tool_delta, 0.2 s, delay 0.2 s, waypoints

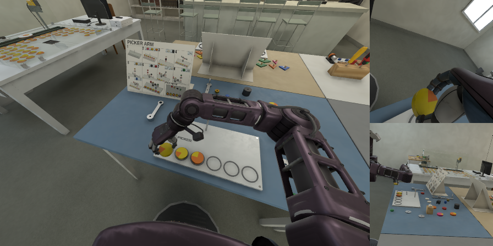R -71 400 208, 0 100 0, -95 0 -30, 44, tips 13 10 104, 20 67 105, 5 67 105, -9 35 47, -18 35 43. Base. Camera 512, 0 78 63, 100 0 0

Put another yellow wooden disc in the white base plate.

R499501500500499501485t501519497i499490499m500489498r500500500l501499501 B516388552
